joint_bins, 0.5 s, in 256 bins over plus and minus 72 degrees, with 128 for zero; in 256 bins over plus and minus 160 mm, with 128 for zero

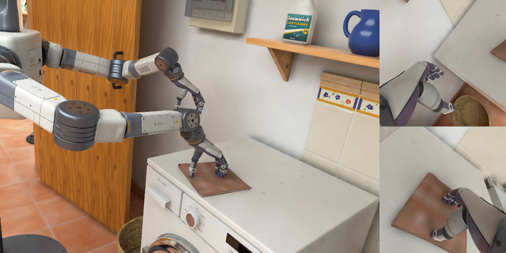R joints 76 39 -81 72 66 -52 24, 715 -229 868, 0 0 -100, 97 24 0, 80, tips 15 -1 125, 21 94 125, 4 94 125, -12 95 122, -27 96 107. L joints 76 16 -61 79 38 -92 57, 685 61 992, 0 0 -100, -99 -14 0, 78, tips 15 0 125, 21 -94 125, 3 -94 125, -12 -95 122, -28 -96 107. Torso joints 650. Base. Camera 468 -1161 1361, 17 93 -33, 98 -15 11

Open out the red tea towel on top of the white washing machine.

127 128 128 127 128 129 128 214 128 128 128 128 128 128 128 128 128 128 128 128 128 128 128 128 128 128 128 128 128 128 211 128 128 128 128 128 128 128 128 128 128 128 128 128 128 128 128 128 128 128
